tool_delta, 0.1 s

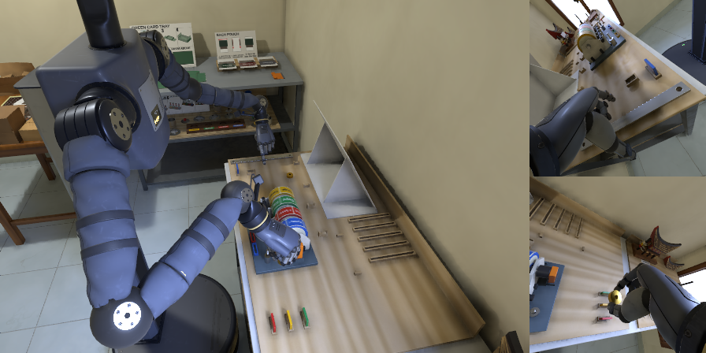R 43 684 536, 0 100 0, 97 0 -25, 12, tips 16 28 124, 16 64 126, 6 45 63, -10 42 56, -22 41 51. L -18 853 1235, 0 100 0, -21 0 98, 71, tips 15 12 123, 15 -105 123, 6 -43 75, -10 -40 66, -21 -39 60. Base. Camera 891, 0 62 79, 100 1 0

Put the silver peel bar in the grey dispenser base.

R500500500500500500488t501511497i501489497m500500500r500500500l501499500 L500500500500500500499t500498500i500502500m500500500r500500500l500500500 B500500500
